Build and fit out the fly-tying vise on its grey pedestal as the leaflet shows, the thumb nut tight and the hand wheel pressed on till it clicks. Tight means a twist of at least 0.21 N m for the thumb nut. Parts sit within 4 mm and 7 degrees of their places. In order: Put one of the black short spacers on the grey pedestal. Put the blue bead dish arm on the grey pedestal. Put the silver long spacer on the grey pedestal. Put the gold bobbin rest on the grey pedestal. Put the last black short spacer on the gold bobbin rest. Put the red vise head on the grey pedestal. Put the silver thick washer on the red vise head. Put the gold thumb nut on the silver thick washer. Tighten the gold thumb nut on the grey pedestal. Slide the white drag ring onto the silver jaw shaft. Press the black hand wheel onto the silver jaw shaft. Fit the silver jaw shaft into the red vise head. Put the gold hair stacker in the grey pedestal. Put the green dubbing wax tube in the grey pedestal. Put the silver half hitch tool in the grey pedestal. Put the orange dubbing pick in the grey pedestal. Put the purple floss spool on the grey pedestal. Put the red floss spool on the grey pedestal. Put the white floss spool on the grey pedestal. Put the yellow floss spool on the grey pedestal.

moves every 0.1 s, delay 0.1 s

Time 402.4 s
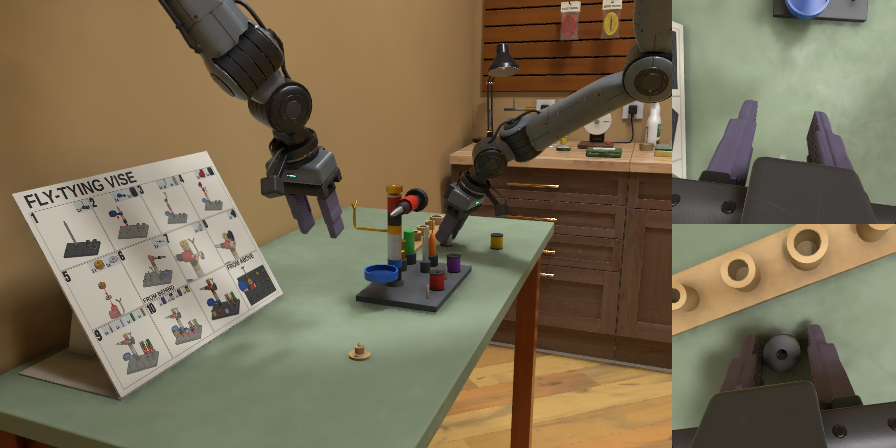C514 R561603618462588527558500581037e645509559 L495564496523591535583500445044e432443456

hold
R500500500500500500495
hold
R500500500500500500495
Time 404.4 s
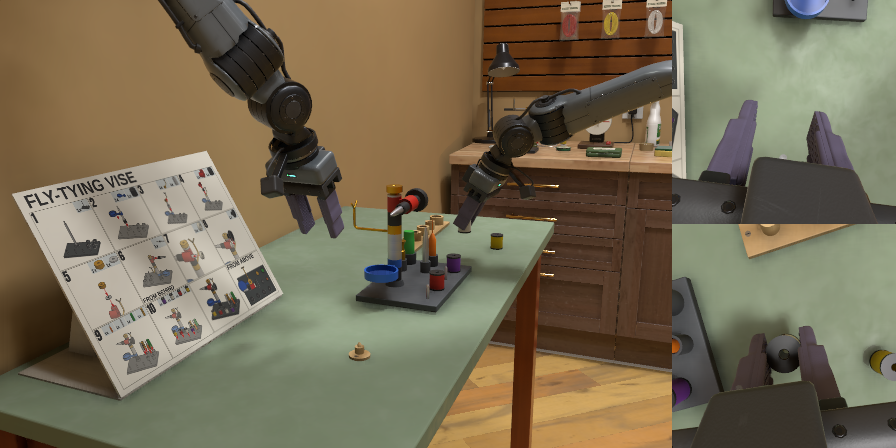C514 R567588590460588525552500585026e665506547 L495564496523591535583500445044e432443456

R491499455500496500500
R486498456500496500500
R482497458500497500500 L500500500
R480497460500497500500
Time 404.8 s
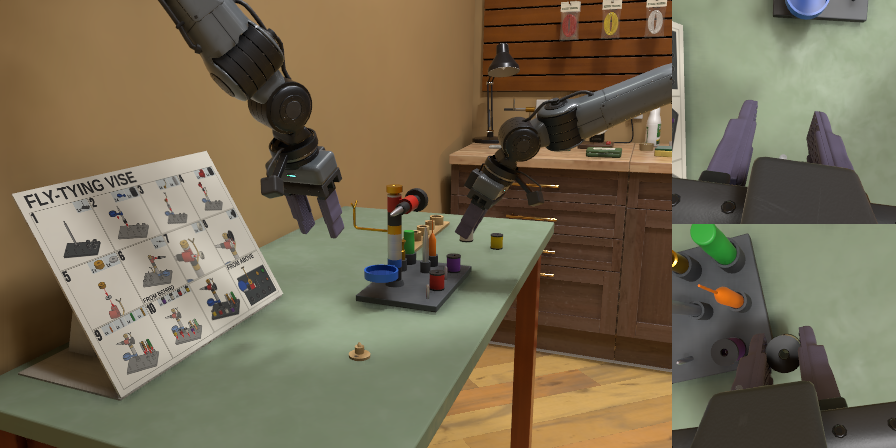C514 R563588571459588522547500588026e667505540 L495564496523591535583500445044e432443456

R479496460500497500500
R480496460500497500500
R480499466
R482503474
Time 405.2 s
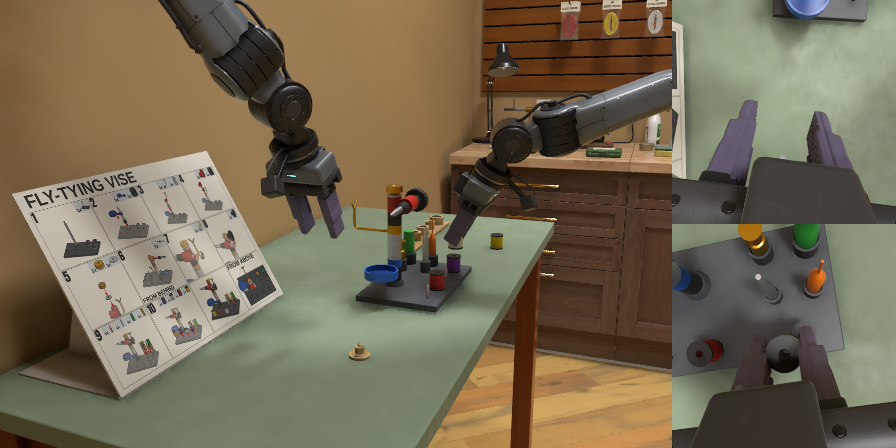C514 R554586553458588520543500590026e663508535 L495564496523591535583500445044e432443456

R488509485
R495513494
R499511499
R500506500
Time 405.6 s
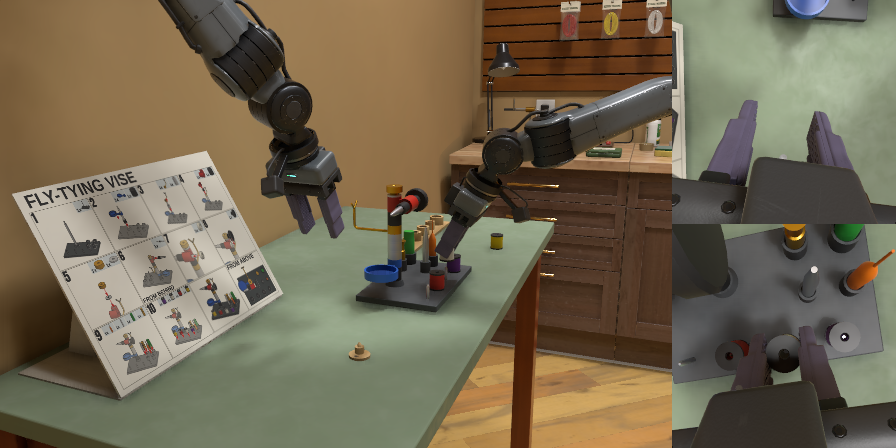C514 R550590547458588520543500590026e658511532 L495564496523591535583500445044e432443456

R500503500
hold
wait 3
R499501499
R499502499
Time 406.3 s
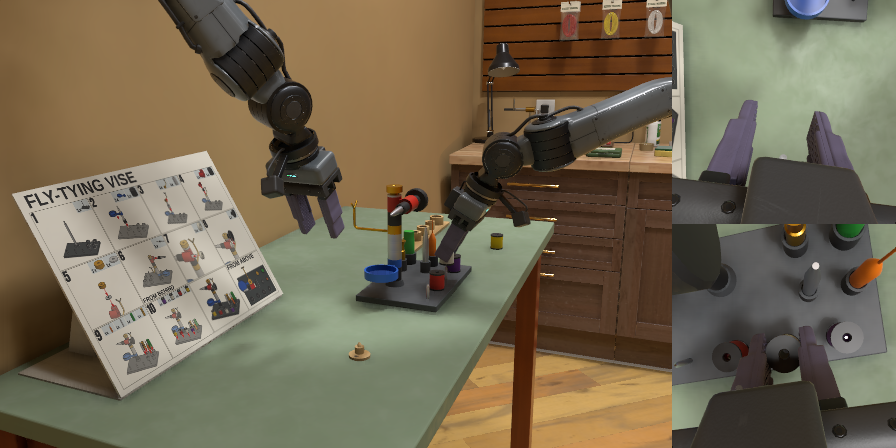C514 R550592547458588520543500590026e657511532 L495564496523591535583500445044e432443456

hold
R499501499
R499502499
R499502500
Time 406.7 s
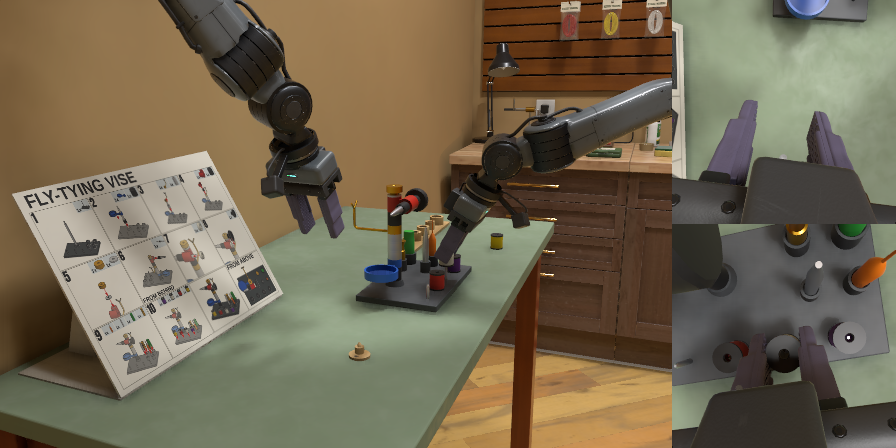C514 R550592547458588520543500590026e656511531 L495564496523591535583500445044e432443456

hold
R500502501
hold
R500503500
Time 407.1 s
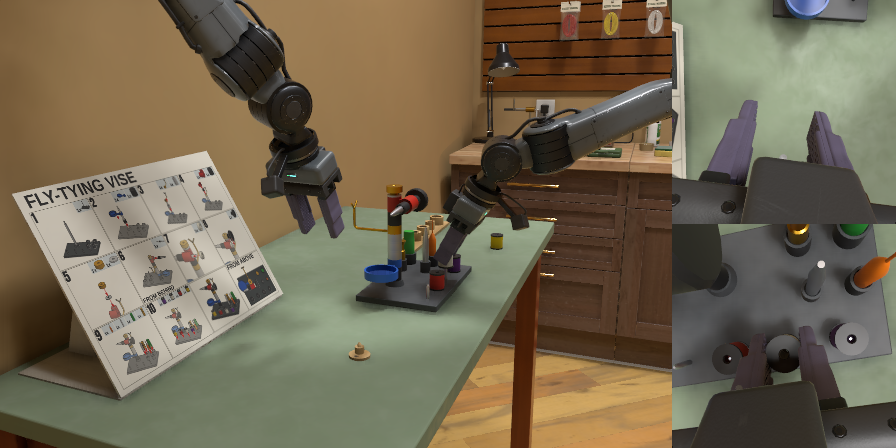C514 R550593547458588520543500590026e656512531 L495564496523591535583500445044e432443456

R501504500
R500505499
R500505500
R499505500
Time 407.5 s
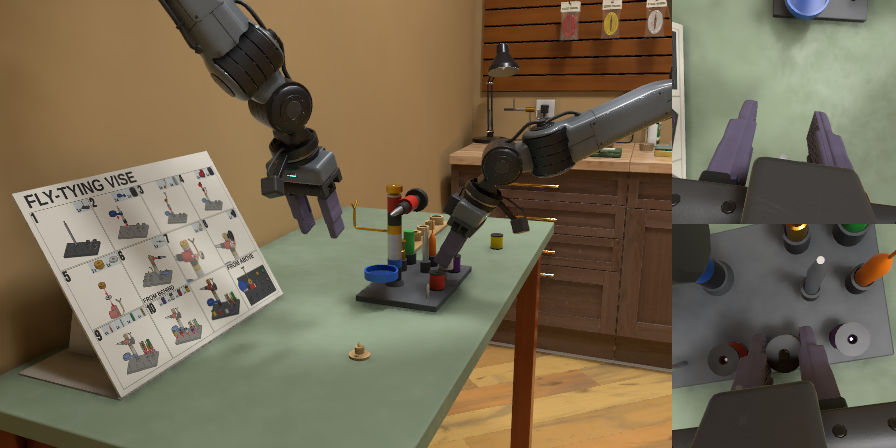C514 R550595547458588520543500590026e655512531 L495564496523591535583500445044e432443456

R500504500
R500504500
R500504499e500500504
R500503499
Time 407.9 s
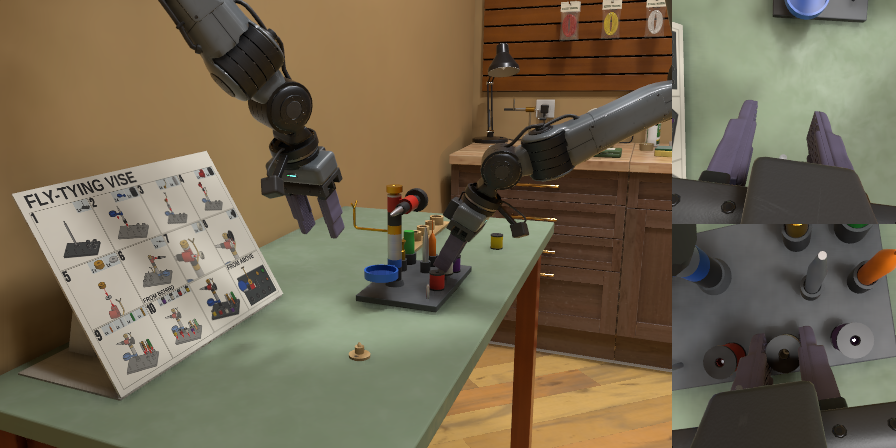C514 R550597547458588520543500590026e655512531 L495564496523591535583500445044e432443456

R500503499
R501503499
R501502500
R500502500
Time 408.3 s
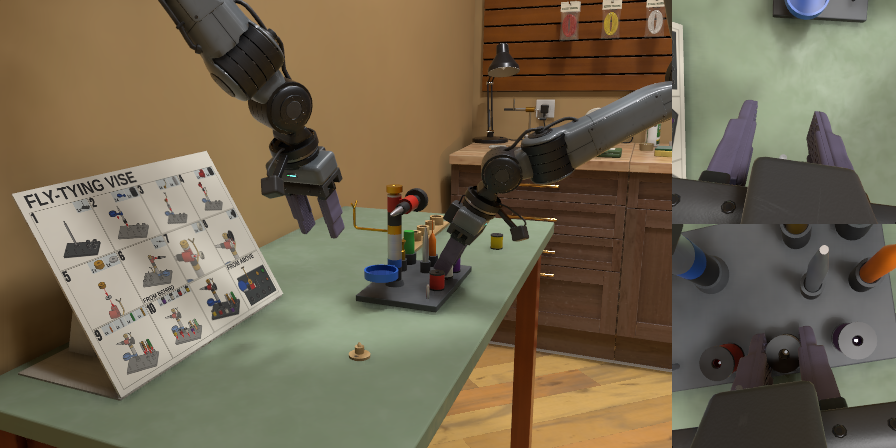C514 R550598547458588520543500590026e654512532 L495564496523591535583500445044e432443456

R500502500
hold
R500501500
hold
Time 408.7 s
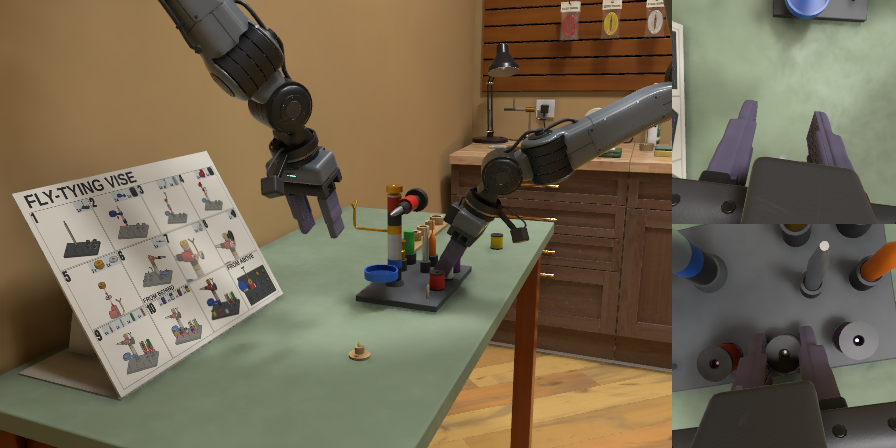C514 R550599547458588520543500590026e654512532 L495564496523591535583500445044e432443456

hold
hold
R500500500500500500516
hold
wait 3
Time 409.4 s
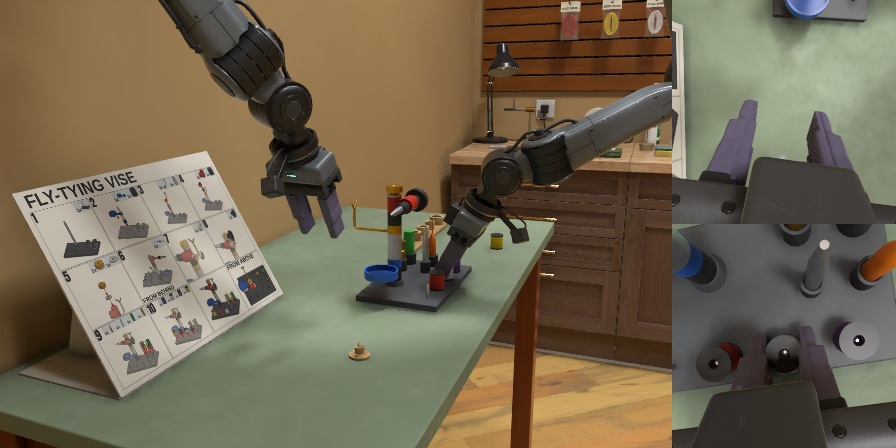C514 R550599547458588520543500590026e654512532 L495564496523591535583500445044e432443456

hold
hold
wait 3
R506494496
R513488493
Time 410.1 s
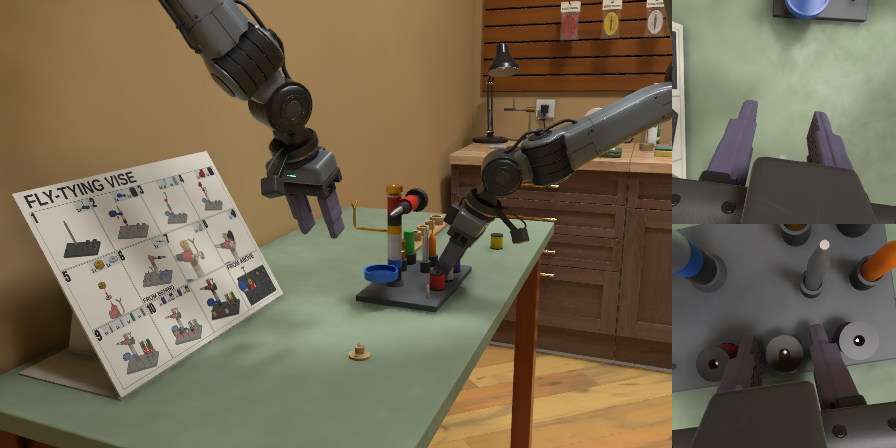C514 R550599547458588520543500590042e654512532 L495564496523591535583500445044e432443456

R523483493
R528479498
R528484513500501500500
R525492530500502500500
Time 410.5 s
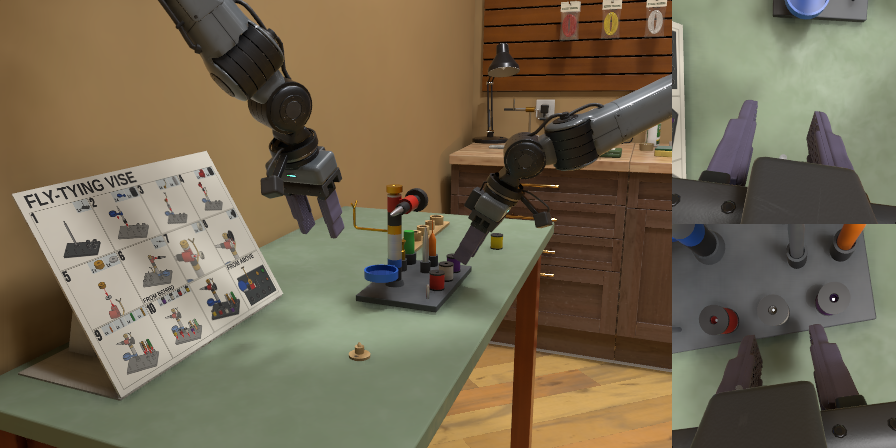C514 R560591545458589520543500590042e664508532 L495564495523591535583500445044e432443456

R523497538500502500500
R523499538500502500500
R522500536500502500500
R521499536500502500500
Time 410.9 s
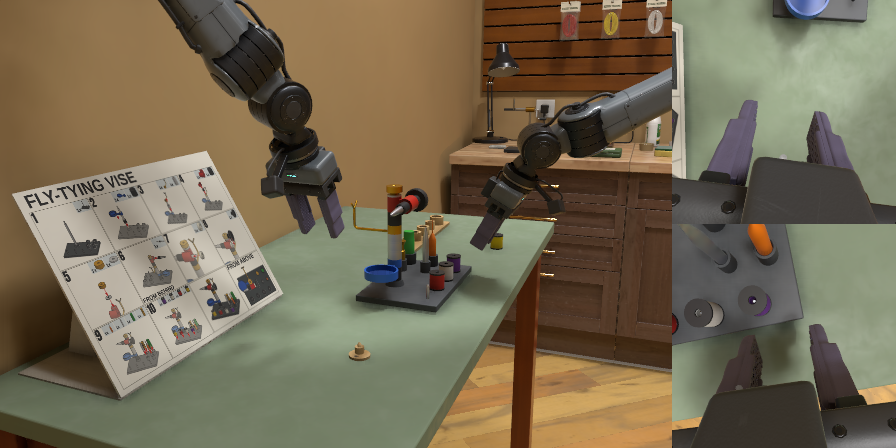C514 R571589561459589522546500589042e673503537 L495564496523591535583500445044e432443456

R522500537500502500500
R522501538500502500500e510489517
R521501538500503500500
R519500539500503500500
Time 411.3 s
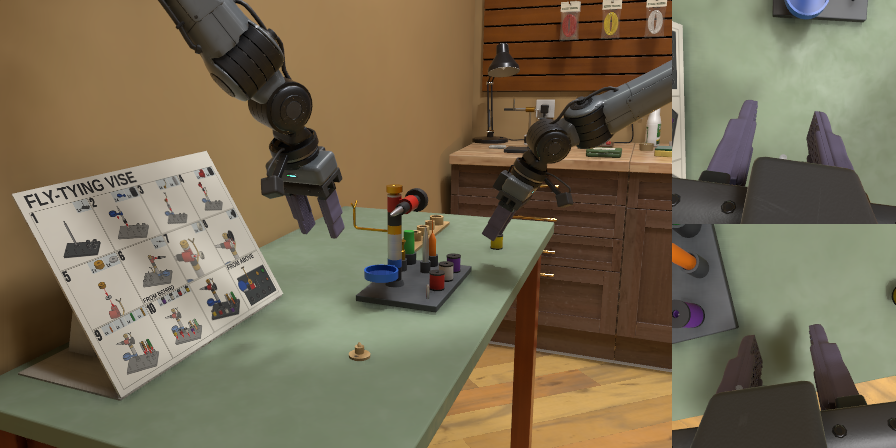C514 R580589578459588523549500587042e678498544 L495564496523591535583500445044e432443456

R519501540499503500500
R519502542500504500500
R519505541500505500500
R518508537500504500500
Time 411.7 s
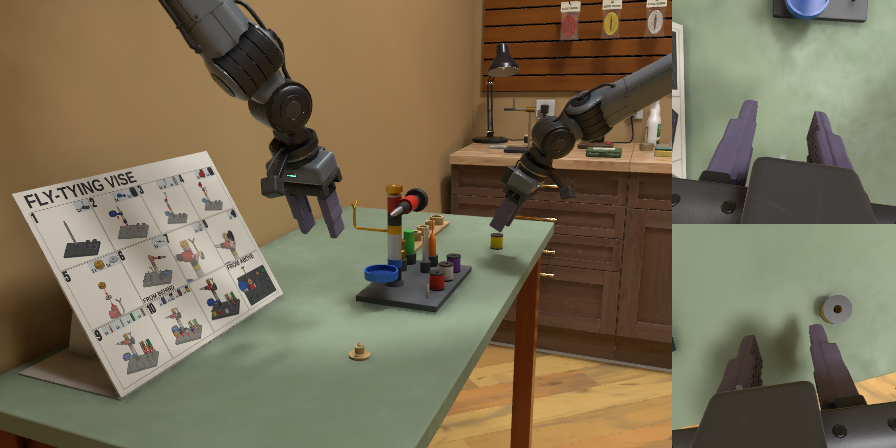C514 R588590596461588525554500584042e679495550 L495564496523591535583500445044e432443456

R509514529500503500500
R500519519500502500500
R494519510
R495515505
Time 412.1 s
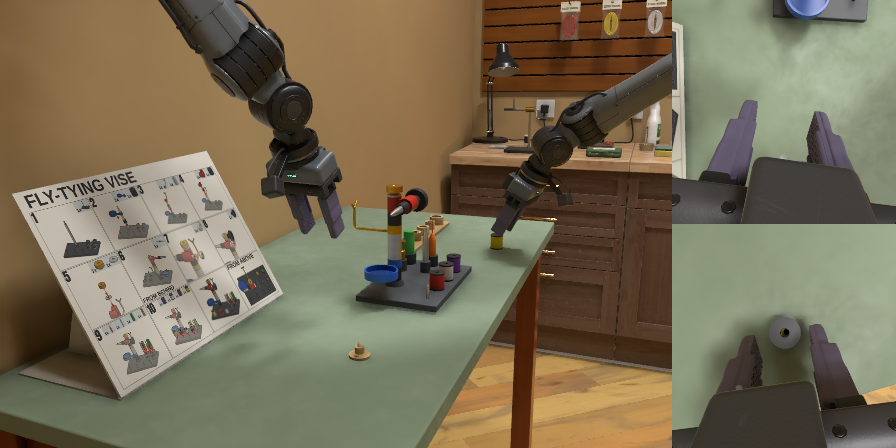C514 R591597607462588526558500582042e675497554 L495564496523591535583500445044e432443456

R496510503
R497506501
hold
R500501500
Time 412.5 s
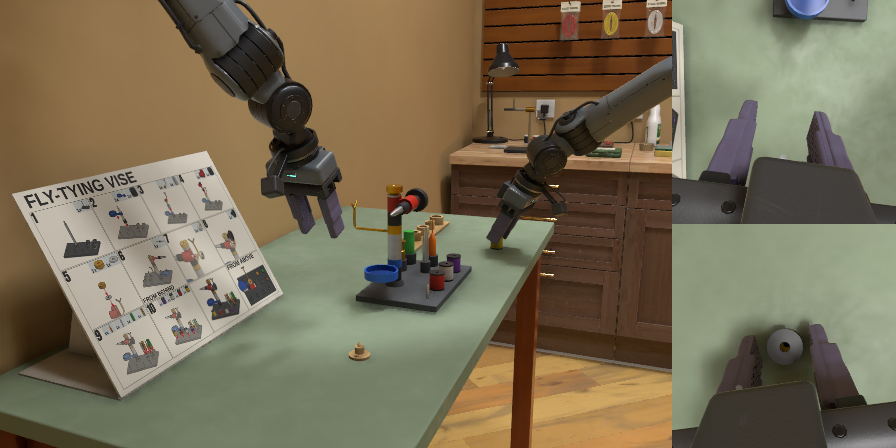C514 R589601608462588527558500582042e671500554 L495564496523591535583500445044e432443456

hold
hold
hold
R499502501
R498504502
